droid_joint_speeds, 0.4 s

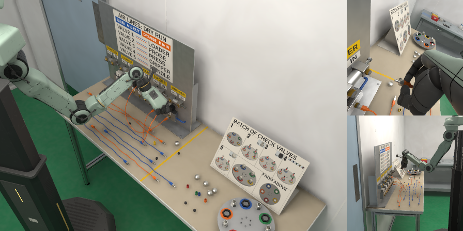R joints 51 25 98 -29 -100 67, 400 -524 225, 21 -6 -98, -55 -83 -7, 0, tips 22 42 128, 25 67 130, 8 54 76, -13 52 68. Torso joints 792. Base. Camera -845 -903 1464, 69 18 -70, 25 -97 0

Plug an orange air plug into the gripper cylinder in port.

[-0.04, 0.18, -0.61, -0.04, 0.30, 0.44, 1.00, 0.000, 0.000, 0.000, 0.000, 0.000, 0.000, 0.000, 0.000, 0.000, 0.000, 0.000, 0.000, 0.000, 0.000, 0.000, 0.000]
